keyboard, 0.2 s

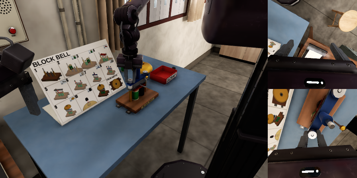R -18 412 698, 0 100 0, 99 0 -14, 25. L -220 225 205, 0 100 0, -29 0 -96, 110. Base. Camera 1382, 0 56 83, 100 0 0

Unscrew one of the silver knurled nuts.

R> w1 q26 x9
